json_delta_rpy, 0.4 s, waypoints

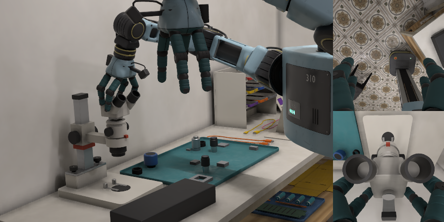R 497 -397 284, 20 -24 -95, 78 62 1, 88, tips 18 -52 131, 19 52 131, -19 34 131, -19 -33 131. L 495 237 430, 0 0 -100, 0 -100 0, 112, tips 19 66 131, 19 -66 131, -19 -66 131, -19 66 131. Base. Camera 773 1108 567, -27 -94 -20, -96 28 -5

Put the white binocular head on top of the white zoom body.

{"right": {"position": {"x": -0.8, "y": 0.1, "z": -4.4}, "grip": 0.65, "thumb": {"thumb_x": 1.0, "thumb_y": 32.0, "thumb_z": -2.0}, "index": {"index_x": -1.0, "index_y": -49.0, "index_z": -8.0}, "middle": {"middle_x": -1.0, "middle_y": -44.0, "middle_z": -18.0}, "ring": {"ring_x": -1.0, "ring_y": 42.0, "ring_z": -17.0}}, "left": {"position": {"x": -0.2, "y": 0.1, "z": 0.0}}, "base": {"forward": -0.1, "left": 0.0, "turn_left": 0.0}}
